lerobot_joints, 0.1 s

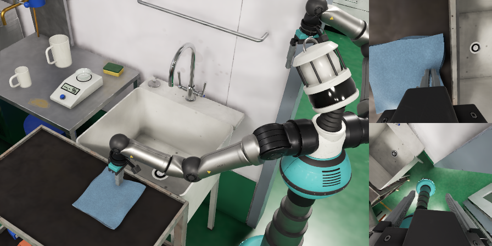R joints 123 26 -77 90 -58 115 -105, 334 -61 1287, 0 0 -100, 0 -100 0, 80. L joints 21 44 55 62 8 -104 -18, 237 649 892, 8 7 -99, 71 -71 1, 4. Torso joints 292. Camera -708 677 2072, 70 -21 -68, -24 -97 4
{"right_j1.pos": 122.6, "right_j2.pos": 26.1, "right_j3.pos": -76.8, "right_j4.pos": 89.7, "right_j5.pos": -57.9, "right_j6.pos": 115.1, "right_j7.pos": -105.5, "right_grip.pos": 100, "left_j1.pos": 20.6, "left_j2.pos": 43.7, "left_j3.pos": 54.9, "left_j4.pos": 62.0, "left_j5.pos": 7.7, "left_j6.pos": -103.6, "left_j7.pos": -18.0, "left_grip.pos": 6, "t1.pos": 292.2}

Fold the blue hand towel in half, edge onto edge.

{"right_j1.pos": 122.6, "right_j2.pos": 26.1, "right_j3.pos": -76.8, "right_j4.pos": 89.7, "right_j5.pos": -57.9, "right_j6.pos": 115.2, "right_j7.pos": -105.5, "right_grip.pos": 100, "left_j1.pos": 19.9, "left_j2.pos": 43.1, "left_j3.pos": 55.4, "left_j4.pos": 64.3, "left_j5.pos": 8.0, "left_j6.pos": -104.5, "left_j7.pos": -18.3, "left_grip.pos": 8, "t1.pos": 292.1}
